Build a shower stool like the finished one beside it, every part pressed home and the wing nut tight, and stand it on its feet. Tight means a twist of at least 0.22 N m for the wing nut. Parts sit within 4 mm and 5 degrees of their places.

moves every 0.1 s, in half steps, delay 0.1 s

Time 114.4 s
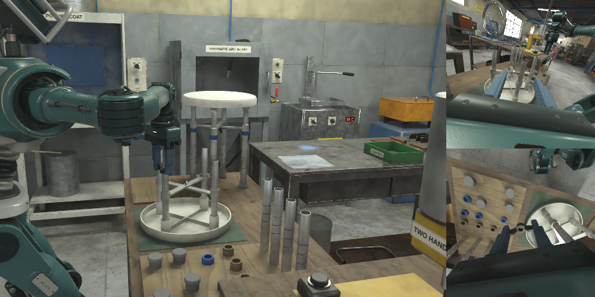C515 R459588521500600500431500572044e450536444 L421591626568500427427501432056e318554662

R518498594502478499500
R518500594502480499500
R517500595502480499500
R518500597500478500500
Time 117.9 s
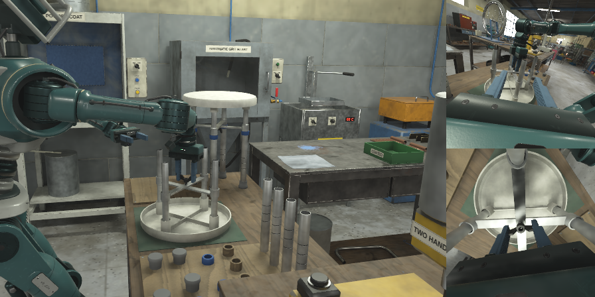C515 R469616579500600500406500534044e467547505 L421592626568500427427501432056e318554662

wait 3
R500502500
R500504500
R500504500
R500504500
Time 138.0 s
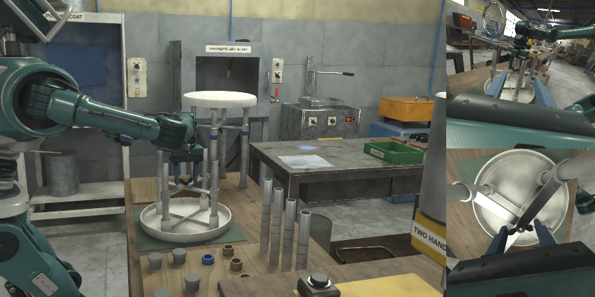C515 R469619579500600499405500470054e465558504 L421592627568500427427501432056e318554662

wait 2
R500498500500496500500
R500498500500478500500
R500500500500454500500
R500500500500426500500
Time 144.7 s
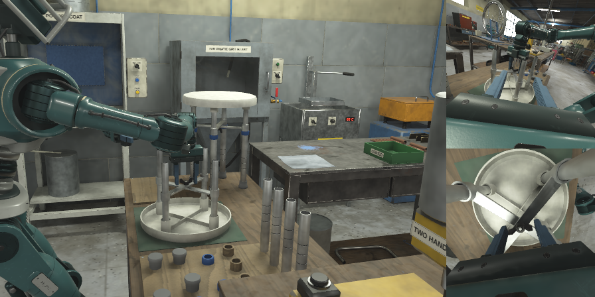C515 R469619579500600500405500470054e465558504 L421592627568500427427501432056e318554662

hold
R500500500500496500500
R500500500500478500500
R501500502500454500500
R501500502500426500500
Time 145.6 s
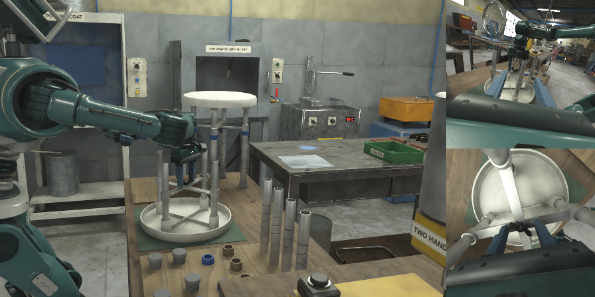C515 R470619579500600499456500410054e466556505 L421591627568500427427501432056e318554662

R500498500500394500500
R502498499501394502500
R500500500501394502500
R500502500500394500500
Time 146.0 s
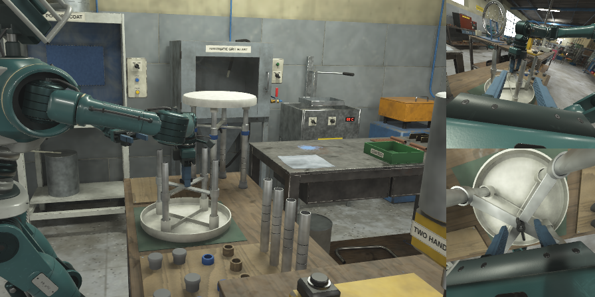C515 R470619579500600500532500405054e466554505 L421592627568500427427501432056e318554662

R500500500500394500500
R500500500500394500500
R502500499500396500500
R500500500500394500500
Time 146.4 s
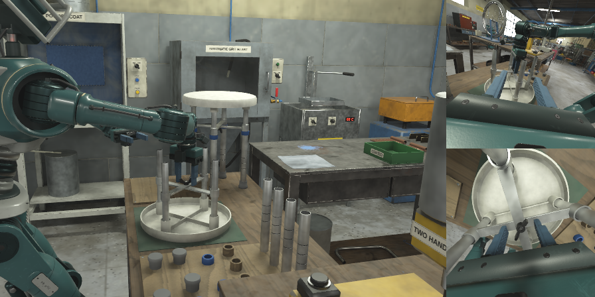C515 R470619579500600499590500456054e466553505 L421592627568500427427501432056e318554662

R500498500500398500500
R500500500500414500500
R500500500500440500500
R500502500500468500500
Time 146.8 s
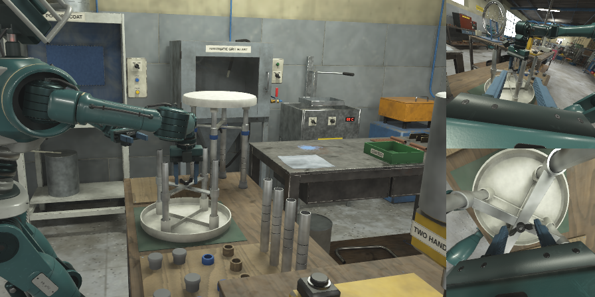C515 R470619579500600499598500522054e467552505 L421592627568500427427501432056e318554662

hold
R500500500
R500500500500500500500
hold
R500500500500500500460
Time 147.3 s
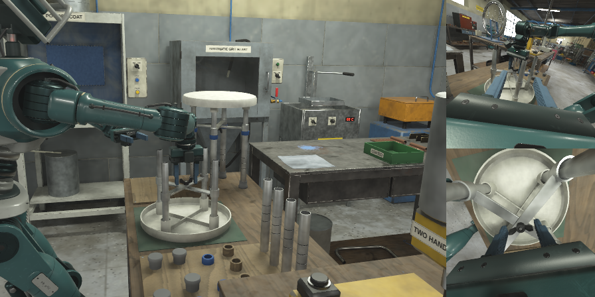C515 R470619579501600500595500531054e467552505 L421592627568500427427501432056e318554662

R500500500500500500460
R500500500500500500460
R500500500500500500490
R500500500500500500490
R500500500500500500490
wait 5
R500500500500504500500
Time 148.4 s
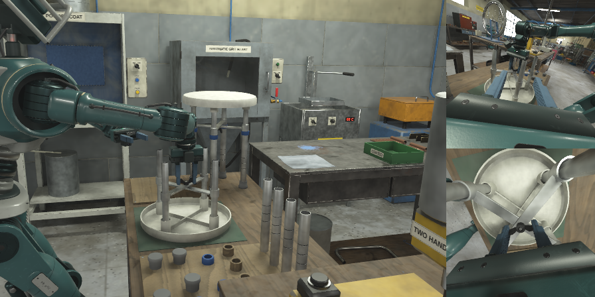C515 R470619579500600500595500531044e467552505 L421592627568500427427501432056e318554662

R499500498500522500500
R499502498500546500500
R500502500500572500500e500498500
R498502501500594500500
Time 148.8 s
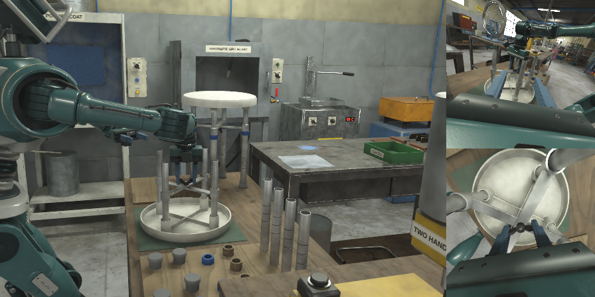C515 R470619579500600500600500508044e466552505 L421592627568500427427501432056e318554662

R498500501500604500500
R498500501500606500500
R498500501500606500500
R498500501500606500500
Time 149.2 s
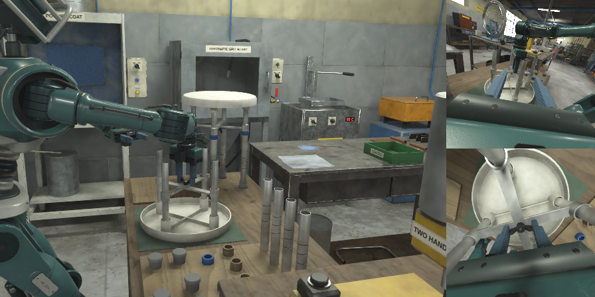C515 R470619579500600500577500437044e466553505 L421592627568500427427501432056e318554662

R500500500500606500500
R500500500499606498500
R500500500499606498500
R500500500499606498500
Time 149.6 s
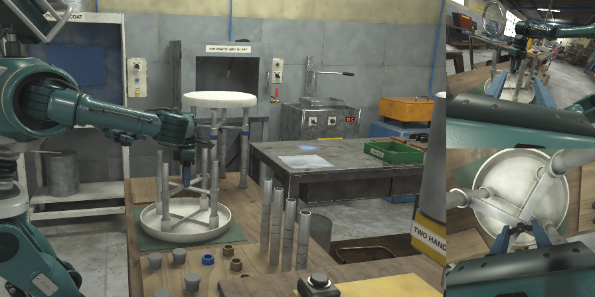C515 R470619579500600500510500401044e466555505 L421592627568500427427501432056e318554662

R500500500499606498500
R500500500499606498500e500502500
R500500500500606500500
R500500500500602500500
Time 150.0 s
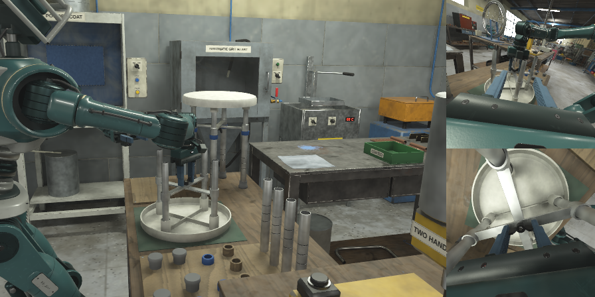C515 R469619579500600500437500423044e466556504 L421592626568500427427501432056e318554662

R500500500500584500500
R500500500500562500500
R500500500500534500500
hold
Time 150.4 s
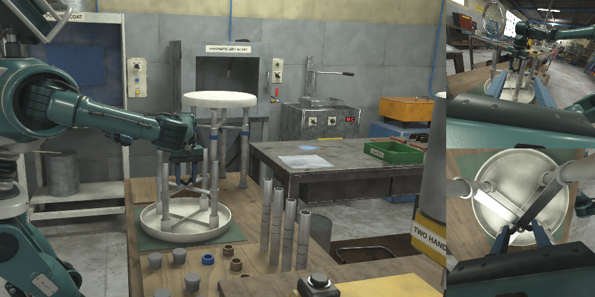C515 R469619579500600500405500467044e465558504 L421591627568500427427501432056e318554662

hold
R500498500500500500514
R502498499500500500510
hold
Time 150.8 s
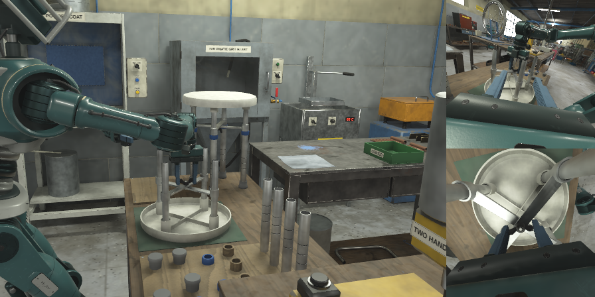C515 R469619579500600500405500469052e465558504 L421592627568500427427501432056e318554662

hold
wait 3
R500498500500478500500
R500498500500452500500
R500500500500426500500
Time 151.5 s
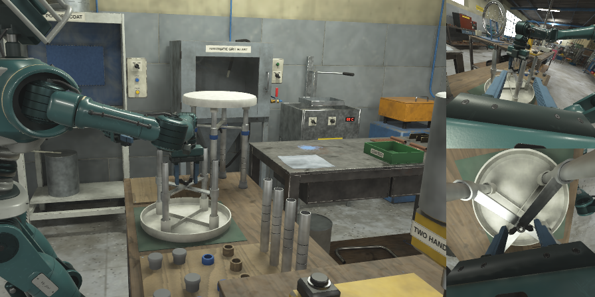C515 R470619579500600500407500464054e465558504 L421592627568500427427501432056e318554662

R500500500500406500500
R500500500500396500500
R500502500500394500500
R500500500500394500500
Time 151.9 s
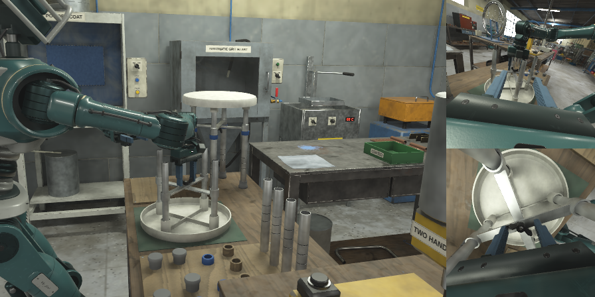C515 R470619579500600500447500415054e466556504 L421592627568500427427501432056e318554662

R498498501500394500500
R498500501500394500500
R500500500500394500500
R500500500500394500500e503484501
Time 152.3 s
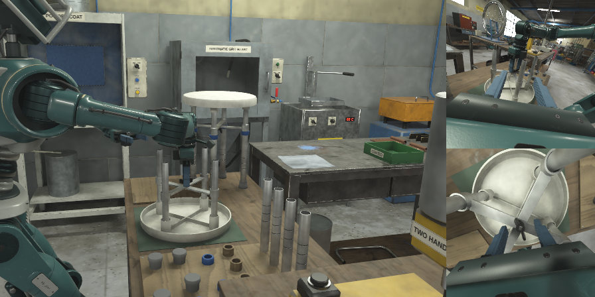C515 R470619579500600500523500403054e466555505 L421592627568500427427501432056e318554662

R499500498500394500500
R500498500500394500500
R502500499500394500500
R500500500501396502500
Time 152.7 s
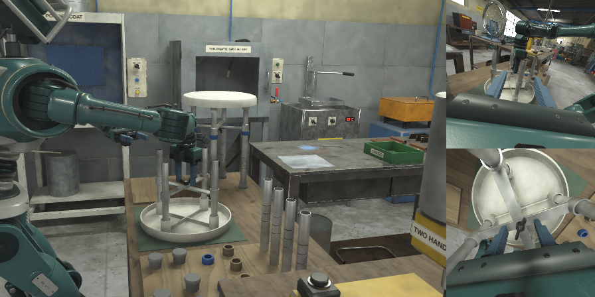C515 R470619579500600499585499448054e466552505 L421592627568500427427501432056e318554662

R499500498500398500500
R500500500500416500500
R501500502500438500500
R500500500500468500500
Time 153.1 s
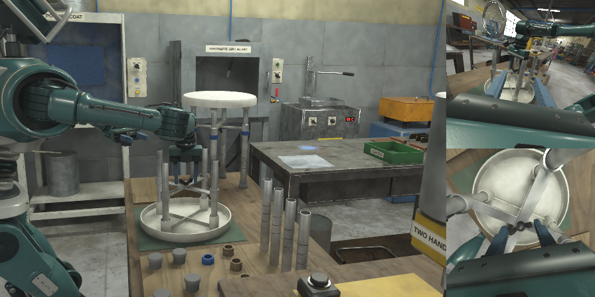C515 R470618579500600500599500517054e467551505 L421592627568500427427501432056e318554662

R500500500
hold
R500500500498500501500
hold
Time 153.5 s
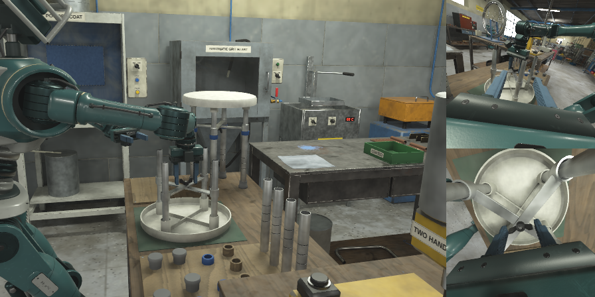C515 R470618579501600500595500531054e467551505 L421592626568500427427501432056e318554662

R500500500500500500500
R500500500502500499460
R500500500500500500460
R500500500500500500460
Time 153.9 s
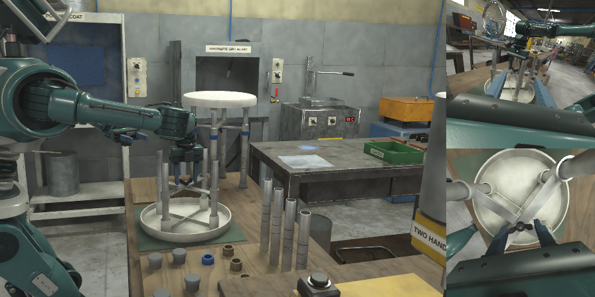C515 R470618579500600500595500531050e467551505 L421592627568500427427501432056e318554662

R500502500500500500490
R500502500500500500490
R500502500500500500490
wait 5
R500502500500504500500
R500502500500522500500
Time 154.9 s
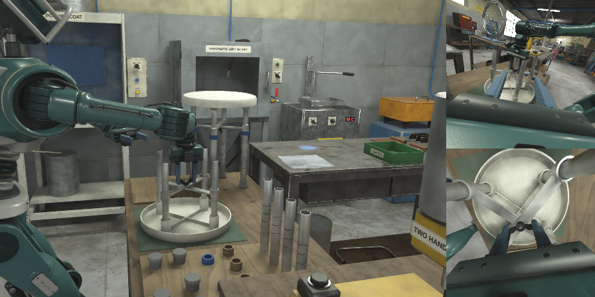C515 R470618579500600500595500531044e467551505 L421592627568500427427501432056e318554662

R500502500500546500500
R500502500500574500500
R500502500500594500500
R500502500500604500500
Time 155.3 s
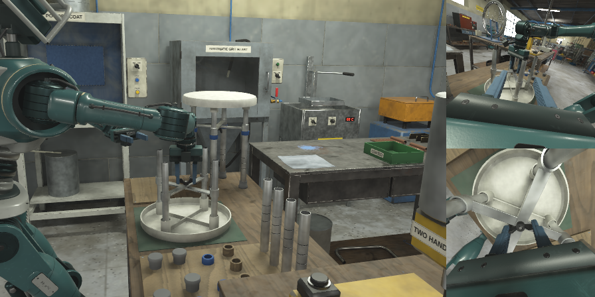C515 R470618579500600499600500500044e467552505 L420592627568500427427501432056e318554662

R501502502500606500500
R503502501500608500500
R502502499500606500500e499502498
R502502499499606498500
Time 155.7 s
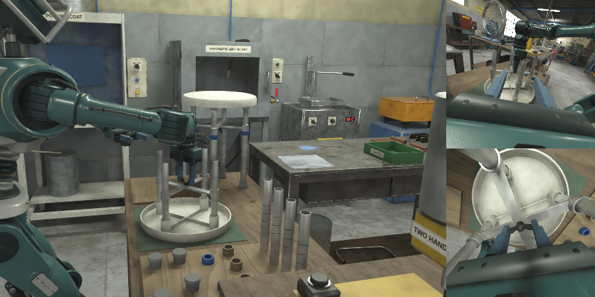C515 R470619579500600499571500430044e466554505 L420591626568500427427501432056e318554662

R500502500499608498500
R500502500499606498500
R502502499499606498500
R501502497499606498500
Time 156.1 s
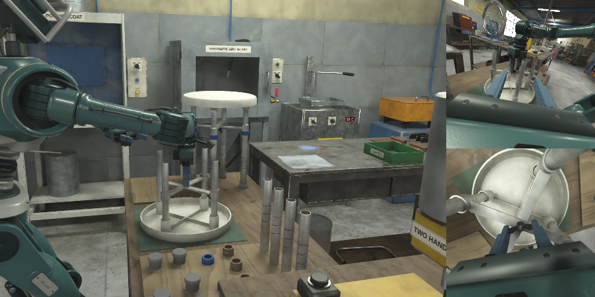C515 R470619579500600500500500400044e466555504 L421592627568500427427501432056e318554662

R501502497499606498500
R502502499497606499500
R500502500498604501500
R500502500500584500500
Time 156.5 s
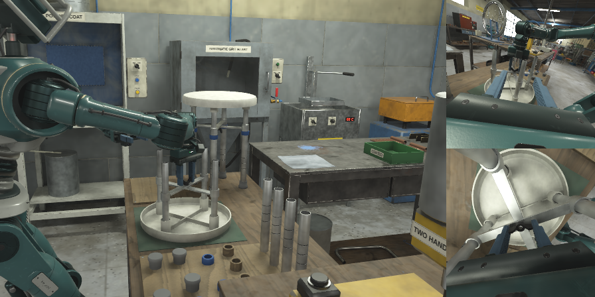C515 R469619579500600500430500429044e465557504 L421592627568500427427501432056e318554662

R499502498499560498500e502500499
R499502498500532500500
R499502498498512501500
hold
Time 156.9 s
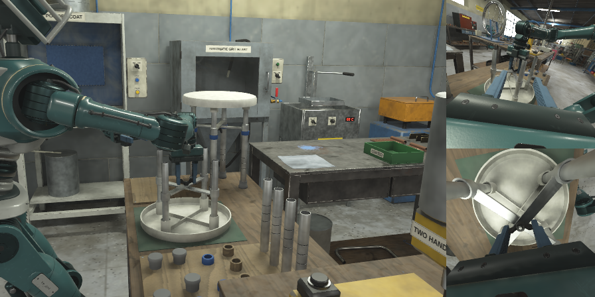C515 R469619579500600500405500468044e465558504 L420592626568500427427501432056e318554662

hold
R499502498500500500514
R499500498500500500510
hold
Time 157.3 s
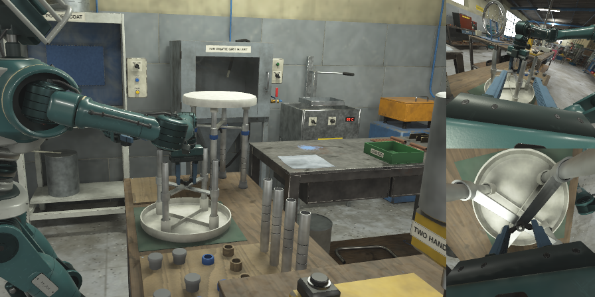C515 R469619579500600500405500470045e465558504 L421591627568500427427501432056e318554662

hold
hold
hold
R500500500500478500500
R500500500500452500500
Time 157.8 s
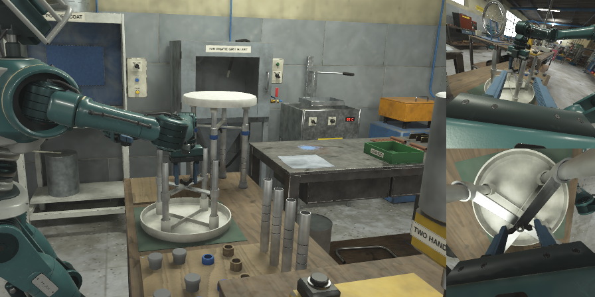C515 R469619579500600500405500469054e465558504 L421592627568500427427501432056e318554662

R500500500500424500500
R500500500500406500500
R500500500500398500500
R500500500500394500500
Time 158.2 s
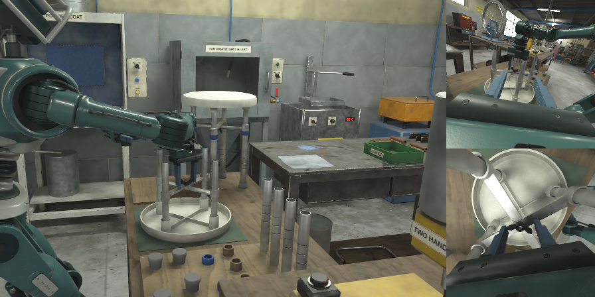C515 R469619579500600500432500427054e466556504 L421592627568500427427501432056e318554662

R500500500500394500500
R500500500500394500500
R500500500500394500500
R500500500500394500500
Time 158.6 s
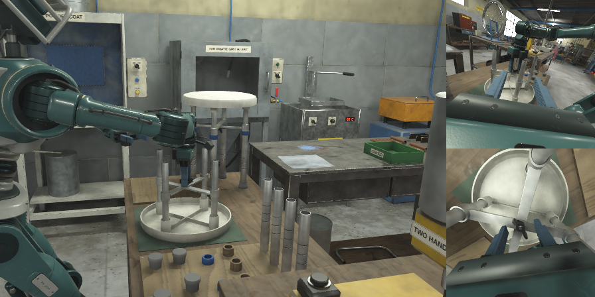C515 R470619578500600500503500400054e466555504 L421592627568500427427501432056e318554662

R500500500500394500500
R500498500500394500500
R501498502500394500500e502486504
R501500502500394500500
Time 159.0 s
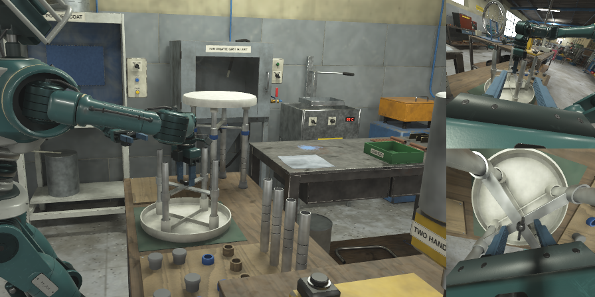C515 R470619579500600500573499432054e466553504 L421592627568500427427501432056e318554662

R500500500498394501500
R500500500499398503500
R500500500501416502500
R499500498500440500500
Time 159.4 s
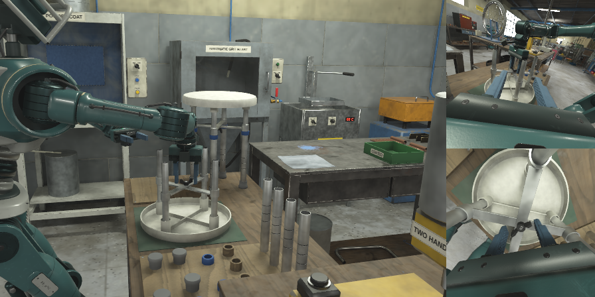C515 R470618579500600499600500503054e467551505 L421592627568500427427501432056e318554662

R499500498500466500500
hold
hold
hold
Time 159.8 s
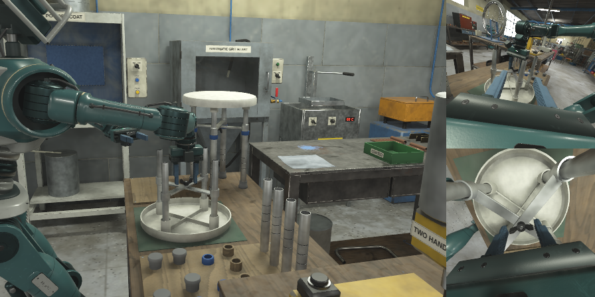C515 R470618579500600499595500531054e467551505 L421592627568500427427501432056e318554662

R500500500500500500460
R500500500500500500460
R500500500500500500460
R500500500500500500460
